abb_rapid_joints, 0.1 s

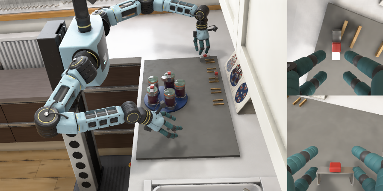R joints 112 117 -127 134 -108 33 -91, 435 -346 89, 73 29 -62, 37 -93 1, 49, tips 19 -33 131, 19 32 131, -19 35 131, -19 -35 131. L joints 99 35 -110 59 -76 81 -50, 601 290 82, 0 0 -100, 33 -95 0, 26, tips 18 21 132, 19 -21 131, -19 -21 131, -19 21 131. Torso joints 729. Base. Camera 456 -1433 1064, -10 80 -59, 99 5 -9
T_ROB_R: MoveAbsJ [111.7,117.1,-126.6,134.0,-108.4,32.9,-91.3], vmax, fine, tool0;
T_ROB_R: g_MoveTo 48.9;
T_ROB_R: Set_thumb [18.5,-32.8,131.4];
T_ROB_R: Set_index [18.6,32.3,130.8];
T_ROB_R: Set_middle [-18.6,35.0,131.3];
T_ROB_R: Set_ring [-18.6,-34.9,131.2];
T_ROB_L: MoveAbsJ [98.9,35.4,-110.4,58.7,-75.6,80.8,-50.1], vmax, fine, tool0;
T_ROB_L: g_MoveTo 26.2;
T_ROB_L: Set_thumb [18.4,21.2,131.6];
T_ROB_L: Set_index [18.6,-21.2,131.3];
T_ROB_L: Set_middle [-18.6,-20.8,130.9];
T_ROB_L: Set_ring [-18.6,20.6,131.0];
Set_torso [729.1];
Set_base [0.0,0.0,0.0];

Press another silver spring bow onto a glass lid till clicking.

T_ROB_R: MoveAbsJ [113.0,118.2,-134.8,132.7,-112.6,16.8,-92.4], vmax, fine, tool0;
T_ROB_R: g_MoveTo 49.1;
T_ROB_R: Set_thumb [18.5,-32.7,131.4];
T_ROB_R: Set_index [18.6,32.7,130.5];
T_ROB_R: Set_middle [-18.6,18.1,128.3];
T_ROB_R: Set_ring [-18.6,-17.9,128.3];
T_ROB_L: g_MoveTo 26.6;
T_ROB_L: Set_thumb [18.4,21.9,131.8];
T_ROB_L: Set_index [18.6,-22.0,131.5];
T_ROB_L: Set_middle [-18.6,-20.4,130.9];
T_ROB_L: Set_ring [-18.6,20.7,130.9];
Set_base [0.0,0.2,0.0];
